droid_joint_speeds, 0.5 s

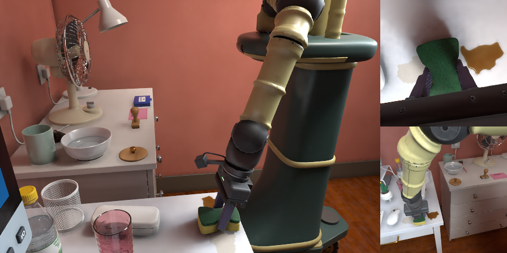R joints -75 85 -19 74 16 17 59, 365 490 761, 27 1 -96, 0 -100 -1, 43. Torso joints 830. Camera 508 1037 1252, -12 -91 -41, -99 13 -1

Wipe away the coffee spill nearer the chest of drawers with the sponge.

[0.10, -0.11, 0.10, 0.41, -0.03, -0.34, -0.12, 0.64, 0.000]
